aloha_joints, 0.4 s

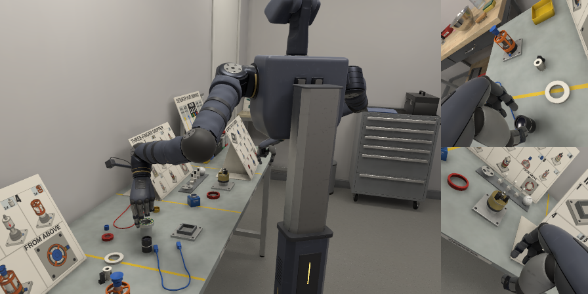R joints 65 44 -103 112 -137 36 -152, 431 -67 125, 1 0 -100, 53 85 1, 16, tips 15 25 124, 15 69 126, 7 43 74, -10 40 66, -21 39 60. L joints -62 25 47 114 35 -108 149, -26 545 106, 0 -1 -100, 100 -7 0, 16, tips 15 -25 124, 15 -69 125, 7 -43 74, -10 -41 66, -22 -39 59. Torso joints 889. Base. Camera -1066 547 632, 93 -24 -26, -24 -97 2
[-1.081, 0.442, 0.813, 1.982, 0.616, -1.884, 2.593, 0.17, 0.015, -0.025, 0.124, 0.015, -0.069, 0.125, 0.007, -0.043, 0.074, -0.010, -0.041, 0.066, -0.022, -0.039, 0.059, 1.142, 0.763, -1.790, 1.954, -2.393, 0.629, -2.645, 0.17, 0.015, 0.025, 0.124, 0.015, 0.069, 0.126, 0.007, 0.043, 0.074, -0.010, 0.040, 0.066, -0.021, 0.039, 0.060, 0.889, 0.000, 0.000, 0.000]

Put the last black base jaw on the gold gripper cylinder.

[-1.037, 0.435, 1.034, 1.559, 0.706, -1.843, 2.520, 0.17, 0.016, -0.025, 0.124, 0.015, -0.068, 0.125, 0.006, -0.044, 0.074, -0.010, -0.041, 0.066, -0.021, -0.039, 0.059, 1.143, 0.763, -1.790, 1.954, -2.391, 0.629, -2.646, 0.17, 0.015, 0.025, 0.125, 0.015, 0.068, 0.125, 0.007, 0.044, 0.074, -0.010, 0.040, 0.066, -0.021, 0.039, 0.059, 0.889, 0.000, 0.000, 0.000]
